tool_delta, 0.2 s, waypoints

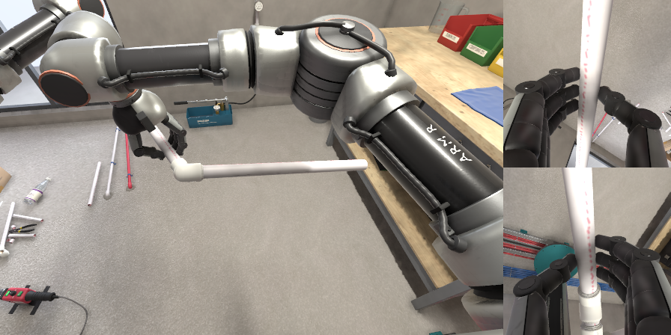R -191 358 380, 19 97 13, 78 -22 58, 19, tips 0 -20 144, 23 16 147, 0 16 147, -23 16 147. L -358 362 605, 19 97 13, -78 22 -58, 18, tips 0 21 144, 23 -15 147, 0 -15 147, -23 -15 147. Base. Head -5 48. Camera 1380, 0 74 67, 100 0 0

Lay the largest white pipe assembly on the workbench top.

R500501499500500500485t500524490i500483492m500483493r500483493 L500499500500500500485t500475490i500517493m500517493r500515494 B502446480
